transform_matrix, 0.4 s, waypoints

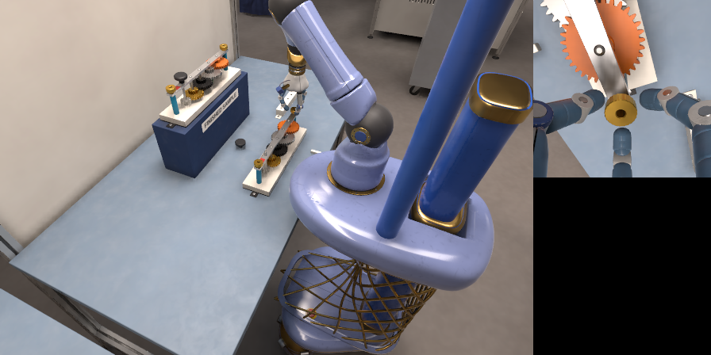R 376 -307 126, 0 0 -100, 69 -72 0, 38, tips 0 -27 146, 23 13 146, -24 14 146. Base. Camera -8 682 822, 32 -62 -71, -89 -45 0
matrix: 0.725 0.689 0.003 0.376 0.689 -0.725 0.002 -0.307 0.004 0.000 -1.000 0.126; gripper: 0.038; thumb: 0.000 -0.027 0.146; index: 0.023 0.013 0.146; middle: -0.024 0.014 0.146
base: 0.000 0.000 0.000

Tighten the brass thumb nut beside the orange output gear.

matrix: -0.125 0.992 0.000 0.376 0.992 0.125 0.003 -0.307 0.003 0.001 -1.000 0.126; index: 0.024 0.013 0.146; middle: -0.024 0.014 0.147
